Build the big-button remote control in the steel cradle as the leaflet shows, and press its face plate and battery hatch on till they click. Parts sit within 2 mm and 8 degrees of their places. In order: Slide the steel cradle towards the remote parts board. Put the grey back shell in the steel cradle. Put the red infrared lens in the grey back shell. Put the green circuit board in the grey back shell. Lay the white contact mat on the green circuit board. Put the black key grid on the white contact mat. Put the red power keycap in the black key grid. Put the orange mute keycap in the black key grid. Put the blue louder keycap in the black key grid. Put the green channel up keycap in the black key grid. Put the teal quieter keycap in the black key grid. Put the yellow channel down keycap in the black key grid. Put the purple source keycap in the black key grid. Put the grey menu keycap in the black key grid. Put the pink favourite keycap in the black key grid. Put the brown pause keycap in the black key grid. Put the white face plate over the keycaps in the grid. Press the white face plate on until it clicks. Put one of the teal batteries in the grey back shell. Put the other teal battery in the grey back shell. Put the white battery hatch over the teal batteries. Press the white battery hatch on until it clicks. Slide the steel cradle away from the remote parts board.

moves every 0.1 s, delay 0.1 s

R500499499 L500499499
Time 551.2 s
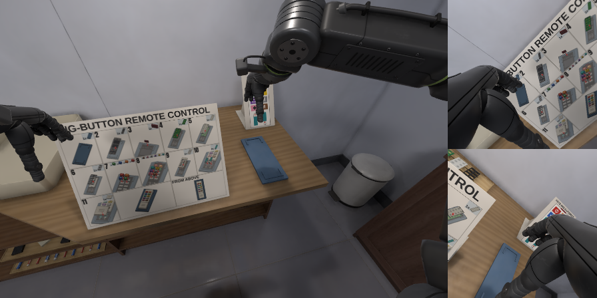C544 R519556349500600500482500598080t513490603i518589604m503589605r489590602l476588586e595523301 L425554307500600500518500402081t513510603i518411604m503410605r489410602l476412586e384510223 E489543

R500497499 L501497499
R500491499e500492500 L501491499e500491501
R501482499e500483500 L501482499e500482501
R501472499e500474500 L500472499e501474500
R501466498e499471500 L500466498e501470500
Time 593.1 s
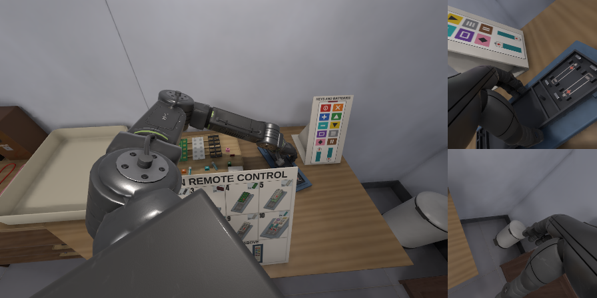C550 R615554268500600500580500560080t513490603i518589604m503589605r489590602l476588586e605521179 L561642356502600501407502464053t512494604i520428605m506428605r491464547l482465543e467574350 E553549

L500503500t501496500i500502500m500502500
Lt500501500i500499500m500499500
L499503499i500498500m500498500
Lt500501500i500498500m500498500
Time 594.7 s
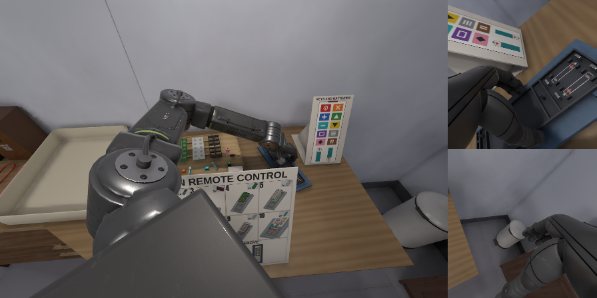C550 R615554268500600500580500560080t513490603i518589604m503589605r489590602l476588586e605521178 L561642356500600500406500465056t513496604i520427605m505427605r491466556l482467550e468573350 E553549

L500495499t500487500i500505500m500505499r500500497l500500498
L500492499502499498500t501483499i500508500m500507499
L500490499503499496500l501500498
L499490499504498494500t501484499i500509500m500508499r500500498l501500498
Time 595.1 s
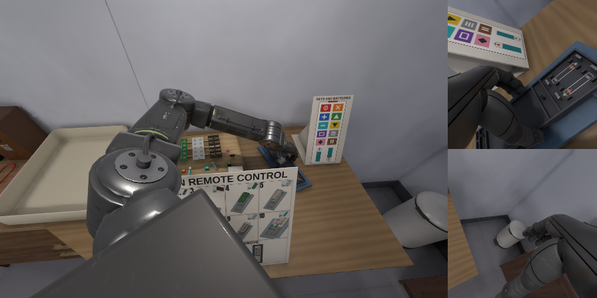C550 R615554268500600500580500560080t513490603i518589604m503589605r489590602l476588586e605521178 L561641356500600501406501465054t513494605i520428605m506428605r492466553l482467548e467573350 E553549

L499490499504498493500r500500498
Li499509500r500500498l500500498
L500495499502499497500r500500498l500500498
hold
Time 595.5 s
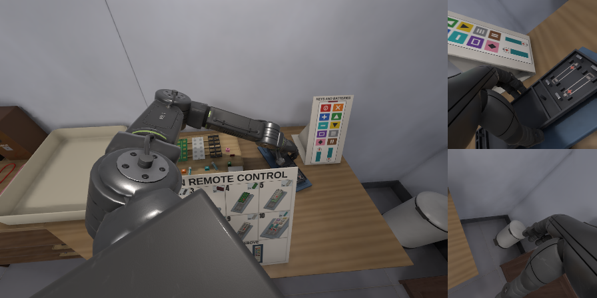C550 R615554268500600500580500560080t513490603i518589604m503589605r489590602l476588586e605521178 L561638356507600505407508463053t513494605i520428605m506428605r492466551l482467546e465573350 E553549

Lr500500498l500499498
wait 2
L499500499r500499499l500499499
L499502500499500499500
L498504500
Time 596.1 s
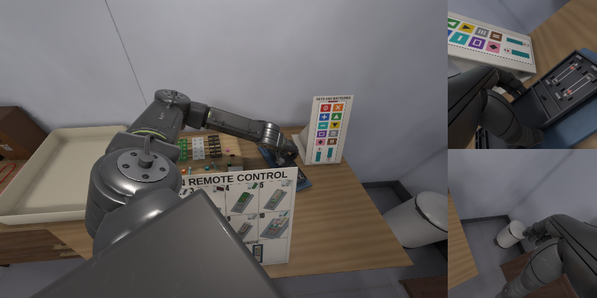C550 R615554268500600500580500560080t513490603i518589604m503589605r489590602l476588586e605521178 L561638357507600506407509463053t513494605i520428605m506428605r492466549l482466544e464573349 E553549

L498505500498500499500
L499507500r500499499
L499508499
L500507498
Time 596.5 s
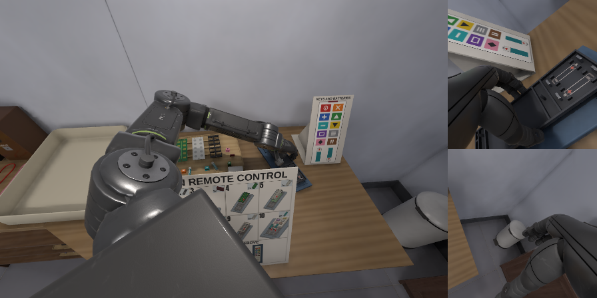C550 R615554268500600500580500560080t513490603i518589604m503589605r489590602l476588586e605521178 L561640357508600504408509463053t513494605i520428605m506428605r492465548l482465543e464574349 E553549

L500504497
L500502497
L500501498499500499500
L500501499498500499500
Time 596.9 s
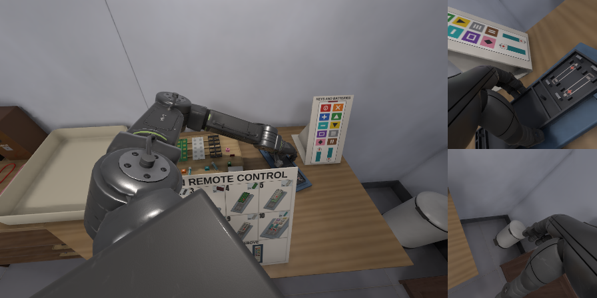C550 R615554268500600500580500560080t513490603i518589604m503589605r489590602l476588586e605521178 L561642356508600504408509463053t513494605i520428605m506428605r492465547l482465543e464575349 E553549

L500501500
L499501500
L498501499499500500500
hold
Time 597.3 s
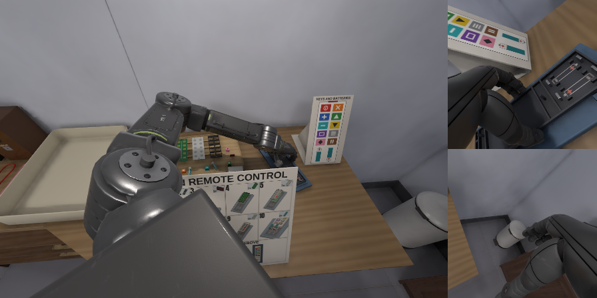C550 R615554268500600500580500560080t513490603i518589604m503589605r489590602l476588586e605521178 L561642356509600502408509463053t513494605i520428605m506428605r492465547l482465543e464575349 E553549

L498501499499500501500
hold
L499501499499500503500
L499502499499500504500e507496502
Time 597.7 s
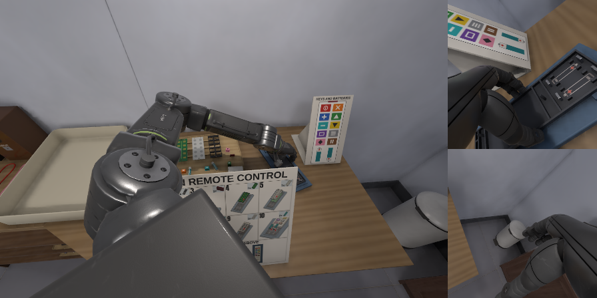C550 R615554268500600500580500560080t513490603i518589604m503589605r489590602l476588586e605521179 L561642356508600501408508463053t513494605i520428605m506428605r492465547l482465543e464575349 E553549

L500502500498500504500
L500502500498500504500
L500502500498500504500
hold
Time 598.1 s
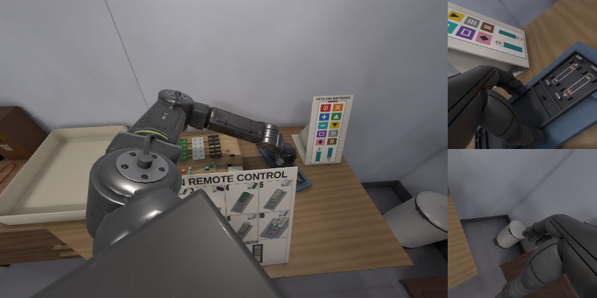C550 R615554268500600500580500560080t513490603i518589604m503589605r489590602l476588586e605521179 L561643356503600499407502463053t513494605i520428605m506428605r492465547l482465543e467573350 E553549

Lt501488500i500506500m499506500r500499500
L499502500500500501500t500496500i500502500m500502500r500499500
Lt500501500i500499500m500499500r500501500
Lt500501500i500499500m500498500r500501500
Lt500502500i500498500m500497500
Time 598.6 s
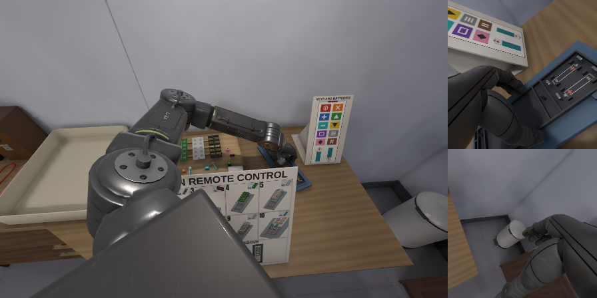C550 R615554268500600500580500560080t513490603i518589604m503589605r489590602l476588586e605521179 L561643357501600498407501463055t513495605i520427605m506428605r492464547l482465543e468573350 E553549

Lt500502500i500497500m500497501
Lt500506500i500494500m500493501r500500501l500500501
Lt500506500m500492501r500502502l500501503
Lm499491501r500501505
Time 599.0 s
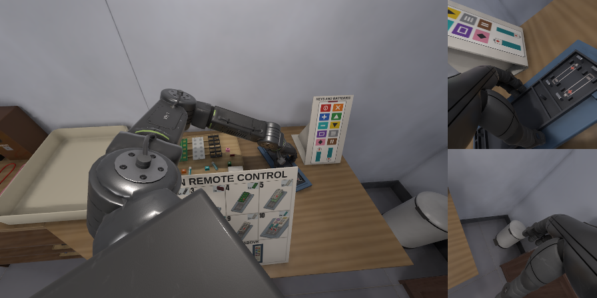C550 R615554268500600500580500560080t513490603i518589604m503589605r489590602l476588586e605521179 L561643357501600498407500463060t513498605i520424605m506426605r492465548l482465543e468573350 E553549

L500500499t500501500m499491501l501502503
L500493499m499492501r500500503l501501503
L499484499500501501500t500498500i500502500m500501501r500500504l501501504
L498471499500504500500t500492500i500508500m500511500l500500503
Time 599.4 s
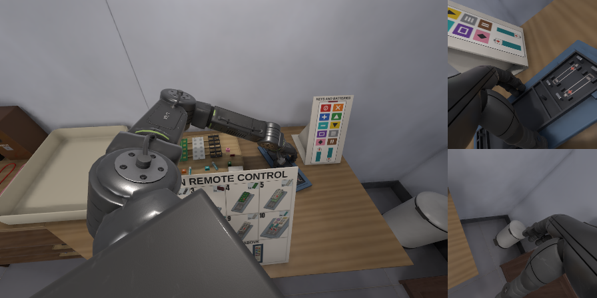C550 R615554268500600500580500560080t513490603i518589604m503589605r489590602l476588586e605521179 L561643357501600498407500463070t513502605i520421605m505419605r492466552l482467547e468573350 E553549

L494462497500509500500t500489500i500512500m500510500
L488463494500520500500t499489500i500512500m500511500
L482469492500531500500t500489500i500512500m500512500
L478476492500540500500t500490500i500512500m500512500
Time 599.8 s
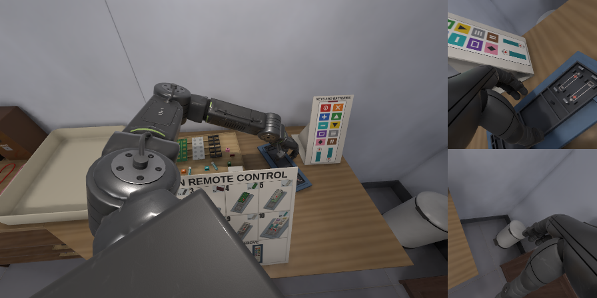C550 R615554268500600500580500560080t513490603i518589604m503589605r489590602l476588586e605521178 L559633356501600498405500470049t513492605i520432605m505428606r492466555l482467550e464568351 E553549

L475481493500544500500t500490500i500511500m500513499
L473483496500546500500t500490500i500506500m500506500
L471484500500546499500t500496500i500504500m500506500
L467485505500546499500t500496500
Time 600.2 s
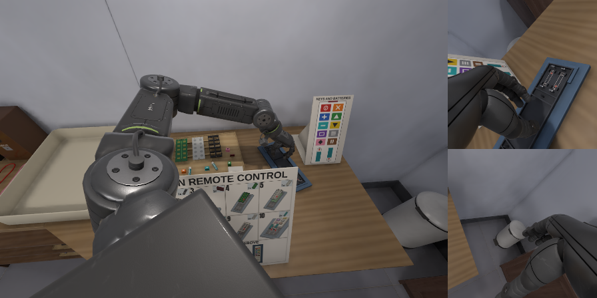C550 R615554268500600500580500560080t513490603i518589604m503589605r489590602l476588586e605521178 L552627354499600499401499513024t513480605i520444606m505443605r492466555l482467550e458563351 E553549

L463487512499546499500t500497499i500503499m500503499
L458491520499546499500t500491498i499504499m500504498r500500498l500500498
L452497527499546499500t500499500i500499500m500500499r499500500l501500500
L445507531499546499500m500499500l500500501
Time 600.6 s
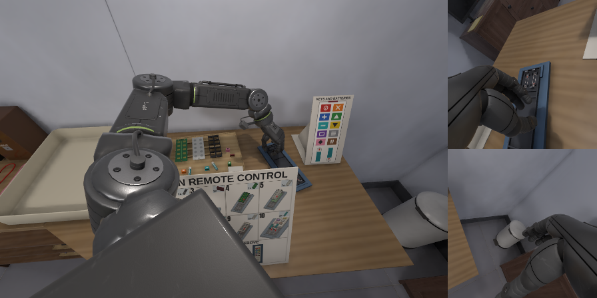C550 R615554268500600500580500560080t513490603i518589604m503589605r489590602l476588586e605521178 L541623357499600500418499557015t513475604i520448605m505447605r492466555l482467550e456563351 E553549

L440517531500545500500t500503501m500498501r500500501l500500501e506501501
L440527523500543500500i500499500e509494503
L445532513500540500500e511486504
L457531505500532501500e514488505
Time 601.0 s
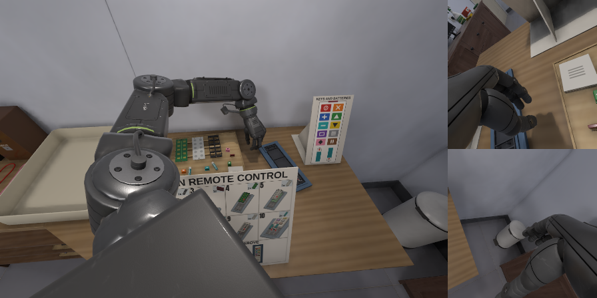C550 R615554268500600500580500560080t513490603i518589604m503589605r489590602l476588586e605521178 L522629367501600500459500591017t513475605i520446605m505446605r492466555l482467550e457562351 E553549

L470526502500522501500e512492503
L483517500
L491509500500506501500
hold
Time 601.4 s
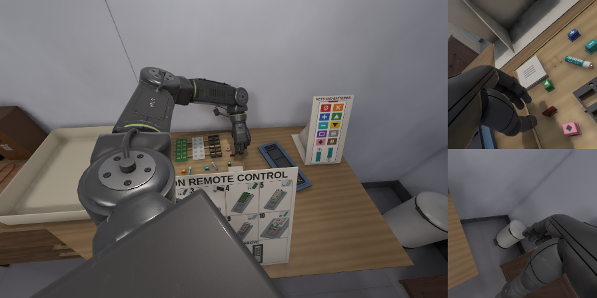C550 R615554268500600500580500560080t513490603i518589604m503589605r489590602l476588586e605521178 L514636368500600500481500598017t513476605i520446605m505446605r492466555l482467550e459560352 E553549

hold
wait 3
L500499498
hold
hold
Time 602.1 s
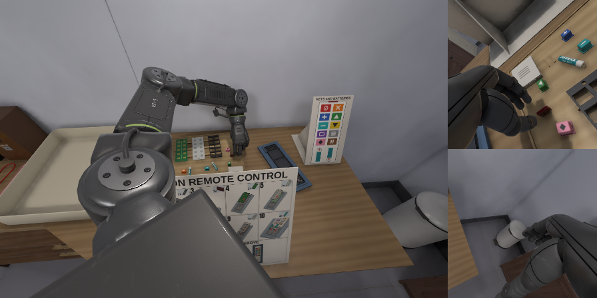C550 R615554268500600500580500560080t513490603i518589604m503589605r489590602l476588586e605521178 L513637368500600500483500598017t513476605i520446605m505446605r492466555l482467550e460560352 E553549

hold
L497501498500503500500
L494504498501506500500
L492508498501507499500
L493511498501507499500
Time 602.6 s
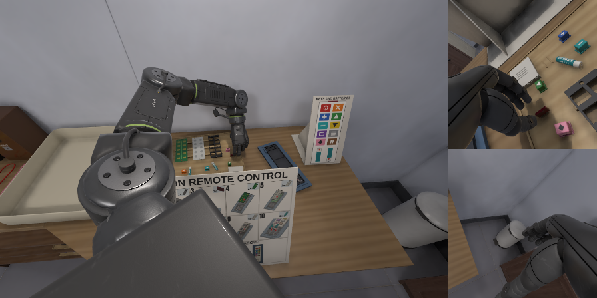C550 R615554268500600500580500560080t513490603i518589604m503589605r489590602l476588586e605521178 L512638368500600500486500599017t513476605i520446605m505446605r492466555l482467550e460560352 E553549

L495513498
L498513499e509502501
L499509499e507502501
Lt500496500i500502500m500503500
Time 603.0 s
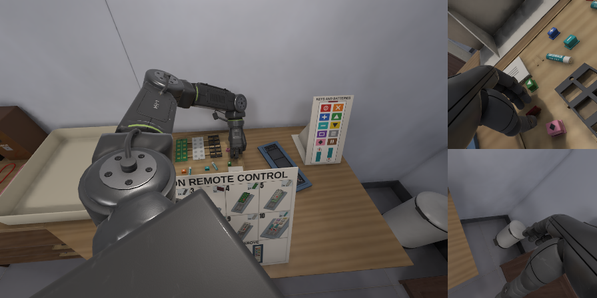C550 R615554268500600500580500560080t513490603i518589604m503589605r489590602l476588586e605521178 L510642367501600500491500600017t513476605i520446605m505446605r492466555l482467550e460562351 E553549

Lt500494500i500505500m500505500
L500500499500500500500t500494500m500505500
Lt500494500i500505500m500505500
Lt500495500i500505500m500505500
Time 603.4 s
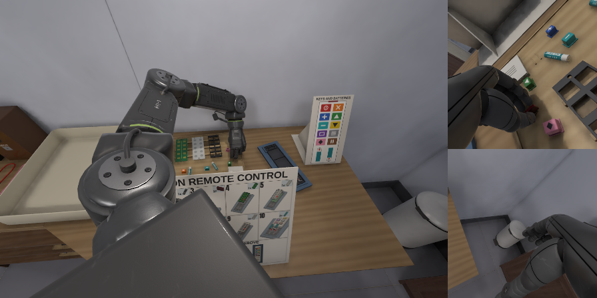C550 R615554268500600500580500560080t513490603i518589604m503589605r489590602l476588586e605521178 L510643368500600501491500600007t513470605i520450605m505451605r492466555l482467550e461561352 E553549

Lt500495500i500505500m500505500
Li500505500m500505500
Lt500496498i500501499m500501499
Lt501491496i499503498m500503497r500500499l500500499
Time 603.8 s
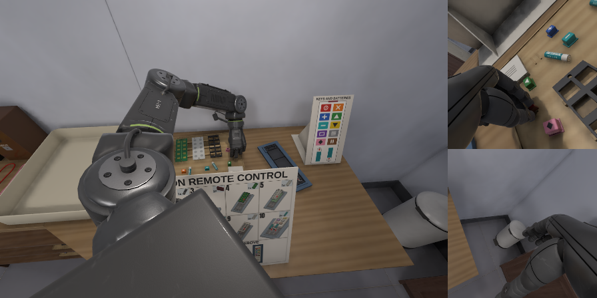C550 R615554268500600500580500560080t513490603i518589604m503589605r489590602l476588586e605521178 L510643368500600500491500600001t513468605i520454606m505455606r492466555l482467550e461562352 E553549

L499498499t501486495i498504498m500504497r500500497l501500498
L499490499t501487495i498505498m500505497
L500481499500498500500i499506498l501500498
L503475500501492501500r500500498l500500498e491489500
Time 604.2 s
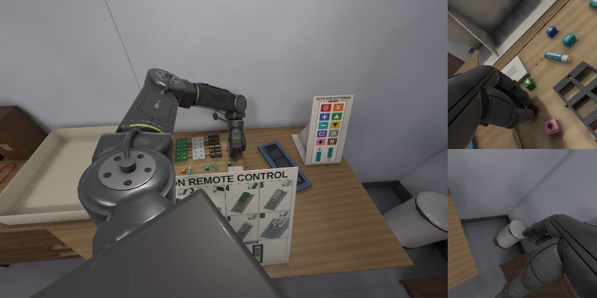C550 R615554268500600500580500560080t513490603i518589604m503589605r489590602l476588586e605521178 L510642368500600500491500600000t513466604i519453605m506454605r492466553l483467548e461561352 E553549

L506475501501485501500r500500498l500500498e489487499
L509481501502479502500r500500498l500500498
L510487502502476502500
L510493502502475502500m499506497r500500498l500499498
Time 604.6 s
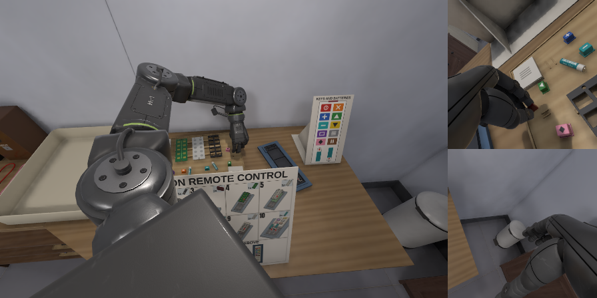C550 R615554268500600500580500560080t513490603i518589604m503589605r489590602l476588586e605521178 L512635368499600502476498597000t513466604i520454605m506454605r492467551l482467546e458558352 E553549

L510496502501474502500
L510498503501474502500
L511499503501474502500r500499498l500499498
L511500502501474502500
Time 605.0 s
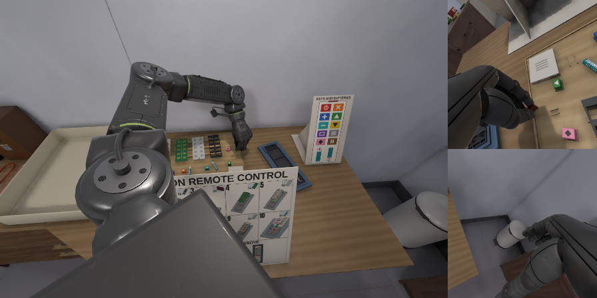C550 R615554268500600500580500560080t513490603i518589604m503589605r489590602l476588586e605521178 L516634369495600503448495585000t513466604i520454605m505454605r492466549l482466544e454557351 E553549

L511500502502474502500
L510500502502474502500
L511499503501474502500r499499499e497496500
L511499503501474502500
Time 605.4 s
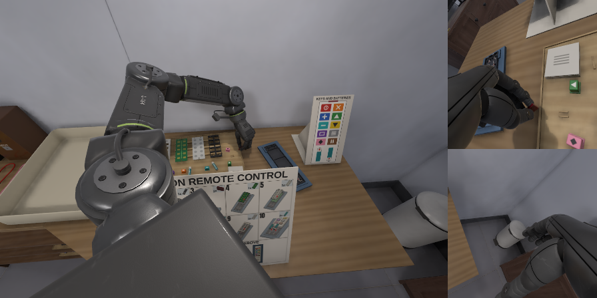C550 R615554268500600500580500560080t513490603i518589604m503589605r489590602l476588586e605521178 L519634370492600502429493570000t513466604i520454605m505454605r492466548l482465543e453557350 E553549

L511499503501474502500
L511499503501474502500
L511499502500474502500
L510500502500474502500
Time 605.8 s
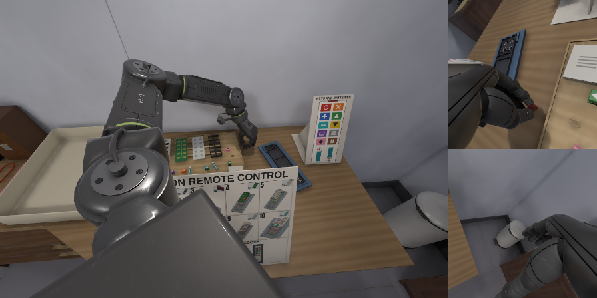C550 R615553268500600500580500560080t513490603i518589604m503589605r489590602l476588586e605521178 L522634372489599501412490547000t513466604i520454605m505454605r491465547l482465543e451555350 E553549

L510500502500474502500
L511499503500474502500
L511499503500474502500
L511499503499474502500
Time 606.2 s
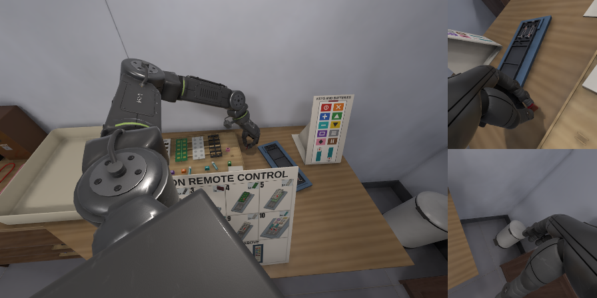C550 R615553268500600500580500560080t513490603i518589604m503589605r489590602l476588586e605521178 L525634373487599497403488521000t513466604i520454605m505454605r491465547l482465543e451555350 E553549

L511500502499475502500e508494503
L511499503499474502500
L511499503499474502500
L510499503499474502500
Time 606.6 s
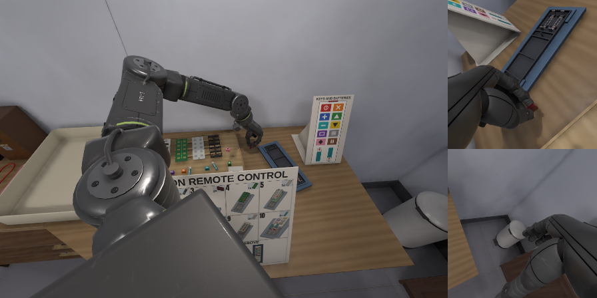C550 R615554268500600500580500560080t513490603i518589604m503589605r489590602l476588586e605521178 L529634374486599492401485494000t513466604i520454605m505454605r491465547l482465543e452553350 E553549

L510499503499474502500e509500502
L510500503499474502500e508500502
L510500503498474502500
L510500503498474502500
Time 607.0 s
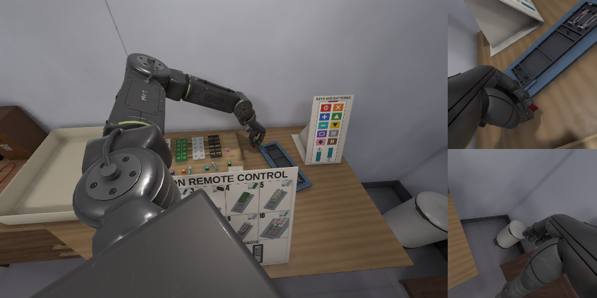C550 R615554268500600500580500560080t513490603i518589604m503589605r489590602l476588586e605521178 L532634375486598486407482468000t513466604i520454605m505454605r491465547l482465543e454552351 E553549

L511499503498474501500
L511499503498474501500
L510499503498474501500
L510500503498474501500
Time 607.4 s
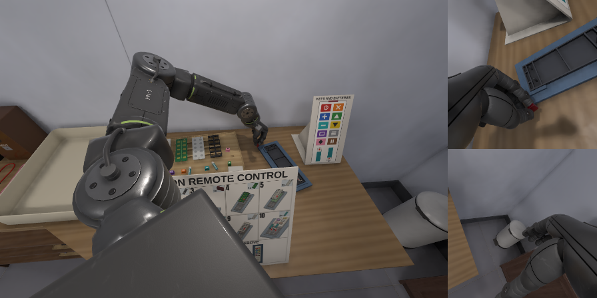C550 R615554268500600500580500560080t513490603i518589604m503589605r489590602l476588586e605521178 L536634376490597479422479441000t513466604i520454605m505454605r491465547l482465543e458552352 E553549

L510500503498474501500
L510500503498474501500t502489496i498507497r500499500
L510499503498474501500
L509499503498473500500
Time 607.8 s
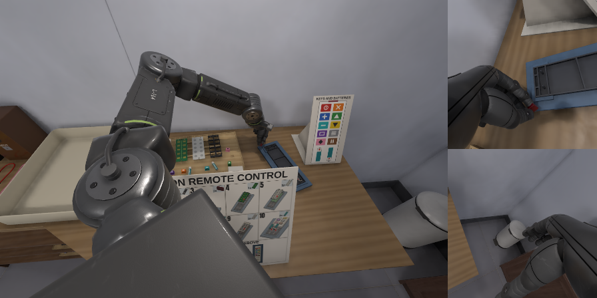C550 R615554268500600500580500560080t513490603i518589604m503589605r489590602l476588586e605521178 L539635377494597475438477425000t513466604i520454605m505454605r491464547l482465543e461552352 E553549

L510499503498474500500e518499502
L509500503498474500500e519498502
L509500503498474500500
L509500503498474499500
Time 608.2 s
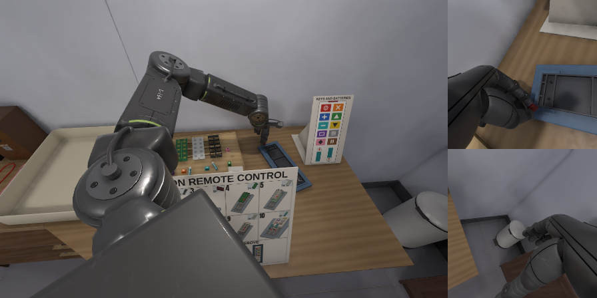C550 R615554268500600500580500560080t513490603i518589604m503589605r489590602l476588586e605521178 L542635378502596472461475411000t513466604i520454605m505454605r491464547l482465543e466552353 E553549

L510499503498474499500
L509499502497474499500
L510499502498474499500
L509500502498474499500
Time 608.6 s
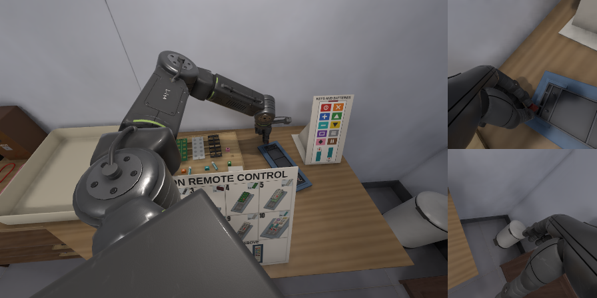C550 R615554268500600500580500560080t513490603i518589604m503589605r489590602l476588586e605521178 L545635379511595471487472405000t513466604i520454605m505454605r491464547l482465543e470552353 E553549

L509501502498475499500
L506500501499482499500
hold
L501499499
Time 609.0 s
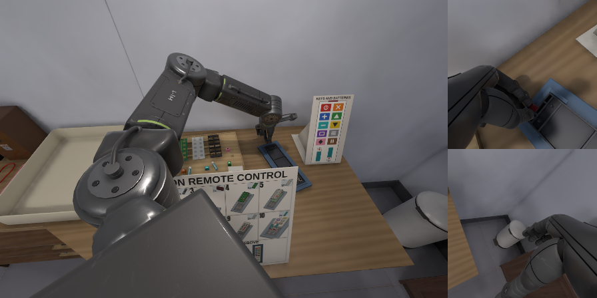C550 R615554268500600500580500560080t513490603i518589604m503589605r489590602l476588586e605521178 L548635380518594472510470405000t513466604i520454605m505454605r491464547l482465543e475553353 E553549

hold
hold
hold
L503501500499492499500
L505502501498485499500
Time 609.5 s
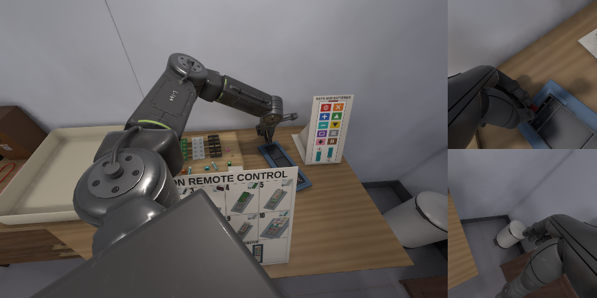C550 R615554268500600500580500560080t513490603i518589604m503589605r489590602l476588586e605521178 L548635380519594473512470405000t513466604i520454605m505454605r491464547l482465543e476553353 E553549

L506504501498482499500e517503499
L505505501499485499500e516503499
L503504501500490499500
hold
